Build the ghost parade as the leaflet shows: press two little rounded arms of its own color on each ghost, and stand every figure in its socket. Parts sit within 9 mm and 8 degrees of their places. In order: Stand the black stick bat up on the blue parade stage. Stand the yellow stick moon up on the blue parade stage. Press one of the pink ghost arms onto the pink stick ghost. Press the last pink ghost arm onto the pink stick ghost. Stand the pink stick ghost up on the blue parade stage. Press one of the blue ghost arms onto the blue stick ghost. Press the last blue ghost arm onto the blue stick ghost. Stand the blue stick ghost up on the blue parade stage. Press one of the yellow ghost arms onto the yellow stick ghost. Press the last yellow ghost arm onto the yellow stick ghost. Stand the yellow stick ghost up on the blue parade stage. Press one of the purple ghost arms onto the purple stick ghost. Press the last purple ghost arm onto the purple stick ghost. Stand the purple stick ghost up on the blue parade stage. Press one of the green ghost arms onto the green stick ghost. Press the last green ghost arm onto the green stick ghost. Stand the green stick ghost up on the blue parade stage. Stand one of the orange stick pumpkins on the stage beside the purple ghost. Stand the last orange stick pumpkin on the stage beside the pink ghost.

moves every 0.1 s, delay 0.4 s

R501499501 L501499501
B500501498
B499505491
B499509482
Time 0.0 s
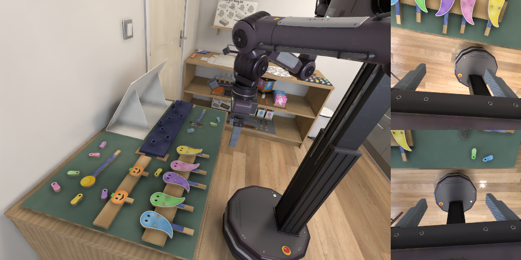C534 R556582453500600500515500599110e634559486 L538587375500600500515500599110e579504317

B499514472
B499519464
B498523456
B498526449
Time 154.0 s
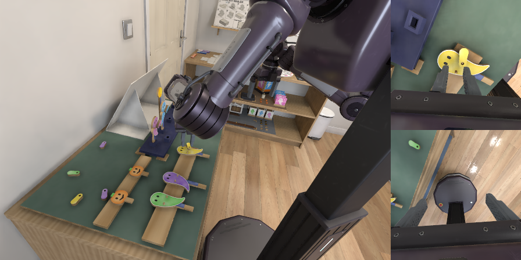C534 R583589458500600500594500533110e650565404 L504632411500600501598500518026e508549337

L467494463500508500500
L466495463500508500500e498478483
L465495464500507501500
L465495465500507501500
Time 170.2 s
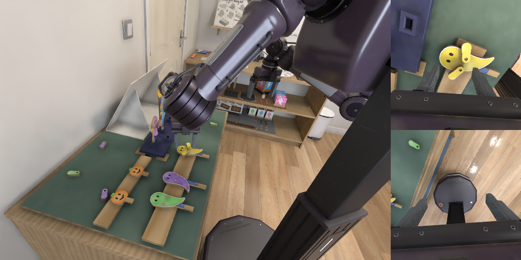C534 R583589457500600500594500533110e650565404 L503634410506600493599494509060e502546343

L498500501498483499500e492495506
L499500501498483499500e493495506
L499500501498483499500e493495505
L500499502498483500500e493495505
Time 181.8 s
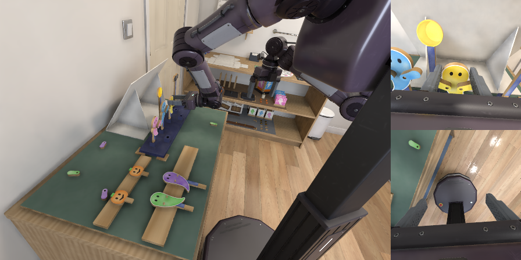C534 R583589457500600500594500533110e650565404 L480609467405521522523499597051e499533402

hold
hold
hold
L514496497
L525493494
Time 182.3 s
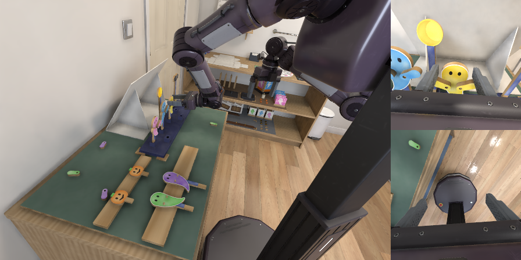C534 R583589457500600500594500533110e650565404 L480609467405521522523499597062e499533402

L522495492501499500500
L514498489502498499500
L511500481504495497500
L511502471506491495464
L512504463508489493500
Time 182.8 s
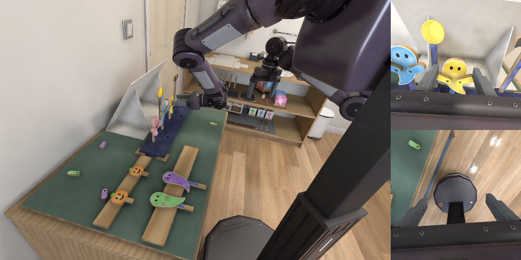C534 R583589457500600500594500533110e650565404 L487608466405522522523499597062e499534402

L511505459509488493500
L510505459509487493500
L509505460509487492500
L507505460509487492500
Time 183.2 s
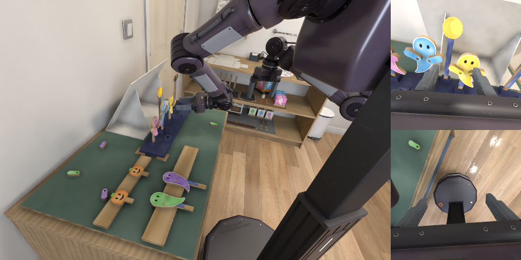C534 R583589458500600500594500533110e650565404 L491609456405527515513491599062e498536397

L505506460508487492500
L504507461508487492500
L503507462509487492500
L502507463509487492500
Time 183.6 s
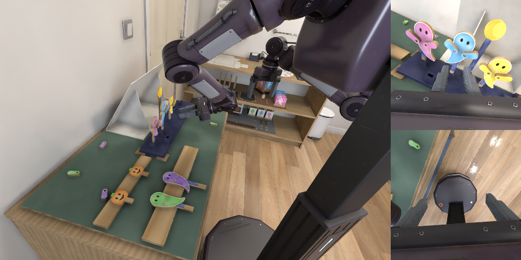C534 R583589457500600500594500533110e650565404 L494611438407538501491477597026e494539385

L501506464509487493500
L499507465509487493500
L497507466509487492500
L496506466509487492500
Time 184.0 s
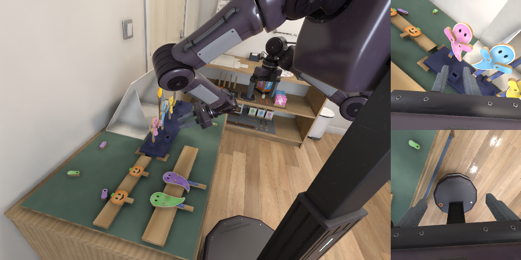C534 R583589457500600500594500533110e650565404 L495614421415551488469468589026e491539372

L494506467509487492500
L491507469509488492500
L489508471508488492500
L489507475508489492500
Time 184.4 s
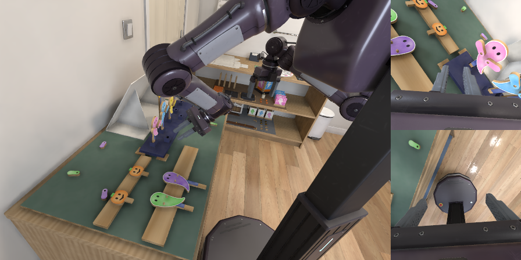C534 R583589457500600500594500533110e650565404 L493618405425563480447462576026e488537358

L489506477508489493500
L487505478507489494500
L486505478507490494500
L485506477507490494500
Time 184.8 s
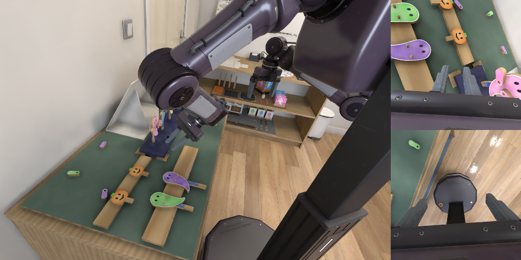C534 R583589457500600500594500533110e650565404 L488621393439575475429462559026e491535340

L483506475507489494500
L480507475508489494500
L478508476508488493500
L477509477509487492500
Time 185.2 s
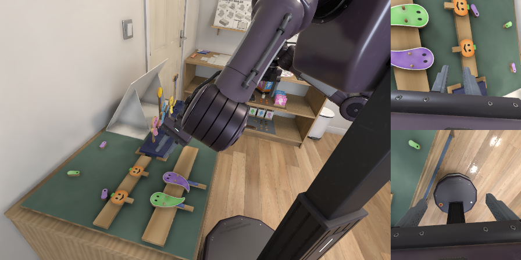C534 R583589457500600500594500533110e650565404 L481623383452584475417465543026e513542321

L475509479510487492500
L475510480509488492500
L474510481509488492500
L473509481510487492500
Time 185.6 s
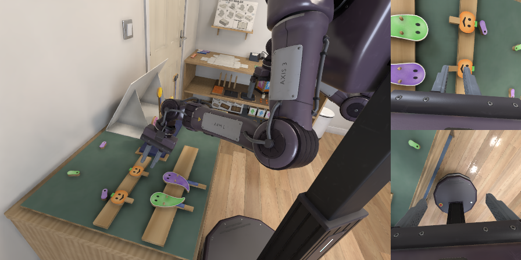C534 R583589457500600500594500533110e650565405 L470626372466591477407471523026e548553322

L471509481509487492500
L469508482509488492500
L471509483508489493500
L475511486507490494500
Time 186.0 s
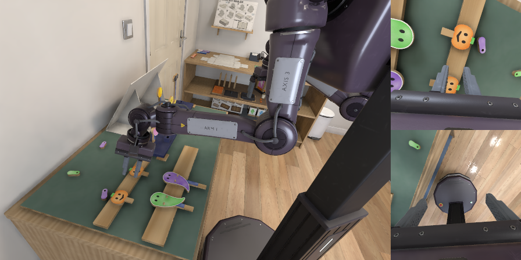C534 R583589458500600500594500533110e650565405 L457631363482597485402482500026e555563347

L483510490505492496500
L491507495503496498500
L498503498
hold
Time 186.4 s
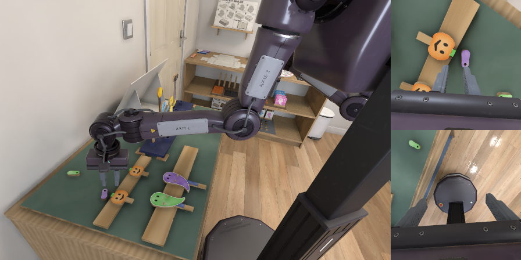C534 R583589457500600500594500533110e650565404 L444636356497600496402496481026e537564361

hold
hold
L501501499
L500503499
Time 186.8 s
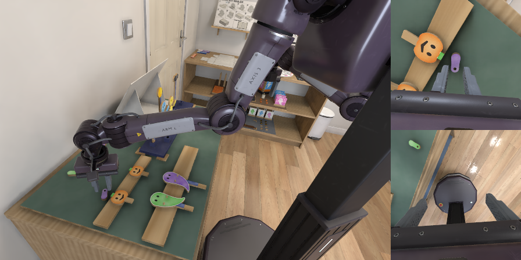C534 R583589457500600500594500533110e650565404 L440639354500600500403500476026e527562363

L500505500
L501507501
L502508500
L502507499
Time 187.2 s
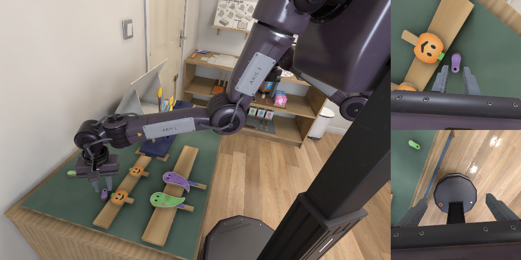C534 R583589457500600500594500533110e650565404 L440640354500600499403500476026e527562363

L502505499e499499496
L501503500
L501500499500499501500
L501499500
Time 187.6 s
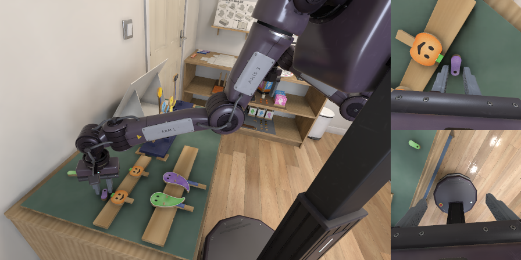C534 R583589457500600500594500533110e650565404 L440643354500600499403500476026e526562363

hold
hold
L501499500500500500473
hold
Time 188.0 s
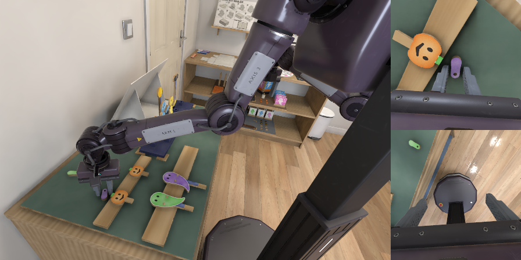C534 R583589457500600500594500533110e650565404 L440645354499600499403499475026e526562362

hold
hold
hold
hold
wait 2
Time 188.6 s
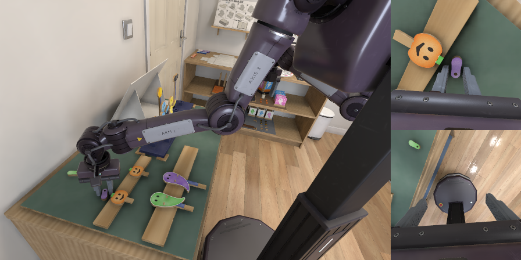C534 R583589457500600500594500533110e650565404 L440645354500600499403499475018e526562362

L501490500
L501482500500501500500
L505482501500506500500
L509486503500512500500
L511489504500516500500
L512492504500518499500
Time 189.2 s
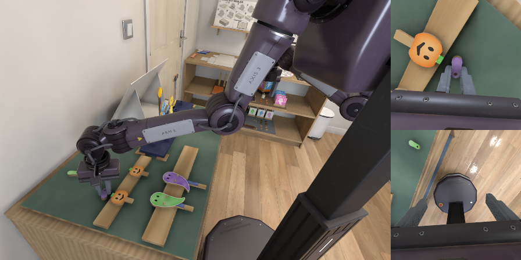C534 R583589457500600500594500533110e650565404 L440643355499600499403499475015e527562362

L512493504501518500500
L512494504501518500500
L513495504500518500500
L513495504500519500500
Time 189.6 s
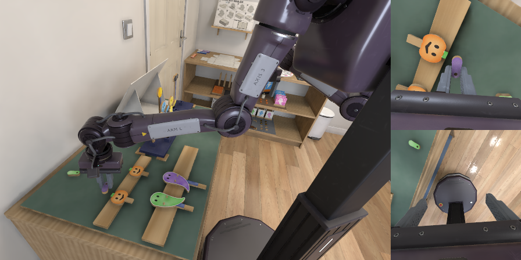C534 R583589457500600500594500533110e650565404 L442637356499600499400499491015e532563362

L513496504500519500500
L513497504500518500500
L513498504500518500500
L513497504500518500500
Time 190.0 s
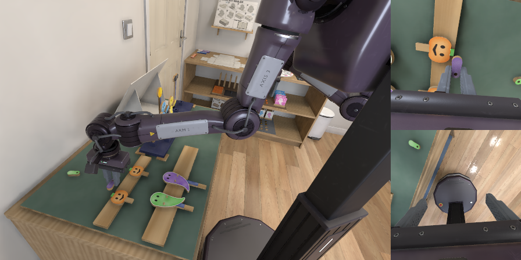C534 R583589457501600500594500533110e650565404 L448634358499600500402499519015e537564362

L513497504500518499500
L513497505500518499500
L512498505501519500500
L513498504501519500500
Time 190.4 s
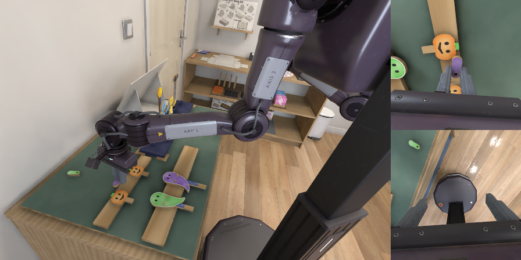C534 R583589457500600500594500533110e650565404 L453633359499600500411499546015e542565361

L513497504500518500500
L514498505500518500500
L513498504500518500500
L513498504500518500500
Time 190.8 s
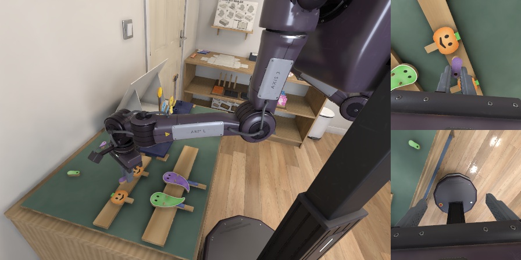C534 R583589457500600500594500533110e650565404 L458632361500600500428500569015e547565361

L513498504500519500500
L513499504500519500500
L513499504501518500500
L512499504501518500500e504500497
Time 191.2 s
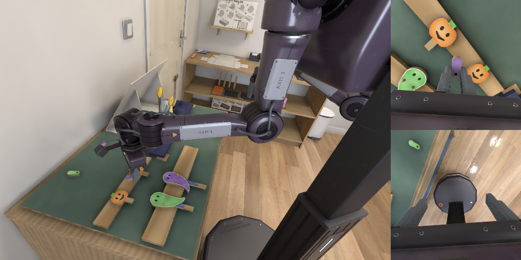C534 R583589457500600500594500533110e650565404 L464632363500600500450500587015e551565361

L512499505500518500500
L512499504500518500500
L513499504500518500500
L513499504500518500500
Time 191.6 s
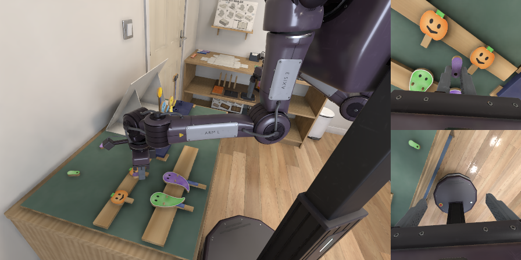C534 R583589457500600500594500533110e650565405 L469631365499600500477500597015e555564360

L513499505500518500500
L513500505500518499500
L513500504500519499500
L513499504501519500500
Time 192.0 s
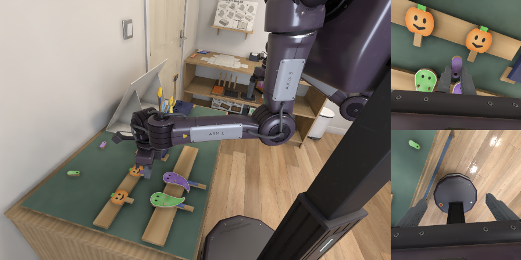C534 R583589457500600500594500533110e650565405 L474631367499600500505500600015e558564358

L513499504501518500500
L512500504500518500500
L512500504500518500500
L512500504500518500500
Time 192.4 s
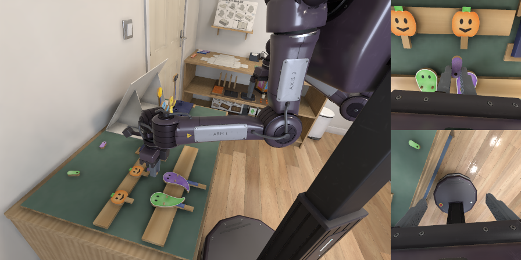C534 R583589457500600500594500533110e650565405 L479631369500600500533500594015e561563355

L513500504500518500500
L513501504500519500500
L513501504501519500500
L512501504501518500500
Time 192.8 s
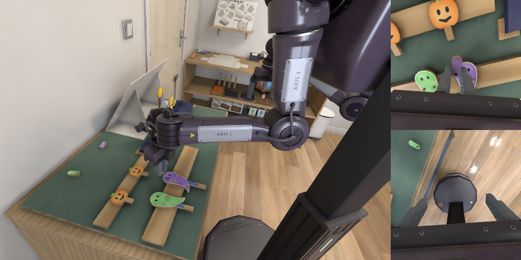C534 R583589457500600500594500533110e650565405 L485631371500600501558499581015e563562352

L512502504500518500500e498493477
L513503504500518500500e497492475
L513504504501518500500e497492477
L512505504501518500500e496492478
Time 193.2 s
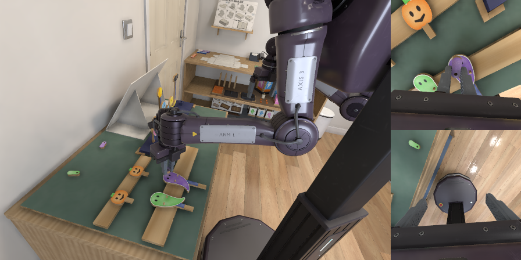C534 R583589457500600500594500533110e650565405 L490632373500600500579499561015e564561344

L510506504500514500500e495493482
L507507503500510500500e495495486
L504504501
L502500500500502500500
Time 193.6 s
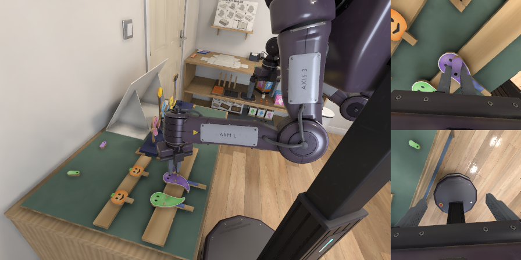C534 R583589457500600500594500533110e650565405 L495634375501600501593499537015e563557334

hold
hold
L501500499
L501501499500500501500
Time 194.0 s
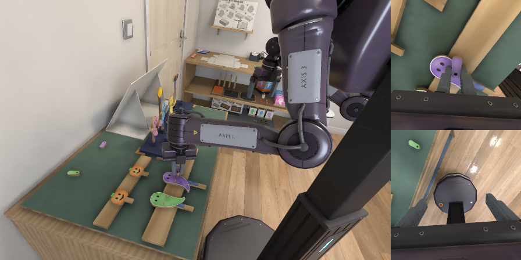C534 R583589457500600500594500533110e650565405 L498636376501600500598499522015e561555328

L502501499
L502501499
L501501499
L501501499
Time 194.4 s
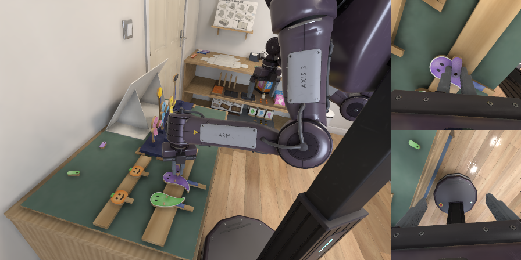C534 R583589457500600500594500533110e650565405 L498637376501600500598499521015e561555328

L501501499
L501501499
L501501499
L501501499
